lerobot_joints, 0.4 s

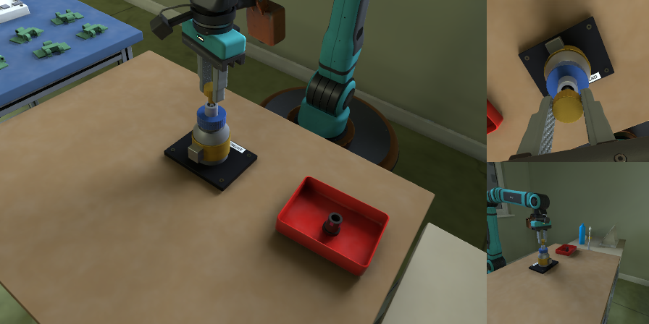R joints 0 4 94 0 82 -167, 700 0 173, 0 0 -100, -22 -98 0, 28. Camera 1126 356 563, -59 -38 -72, -60 80 7
{"j1.pos": -0.1, "j2.pos": 4.0, "j3.pos": 93.9, "j4.pos": -0.2, "j5.pos": 82.0, "j6.pos": -167.4, "grip.pos": 26}

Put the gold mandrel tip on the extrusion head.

{"j1.pos": 0.0, "j2.pos": 4.1, "j3.pos": 94.1, "j4.pos": -0.2, "j5.pos": 81.6, "j6.pos": -167.5, "grip.pos": 0}
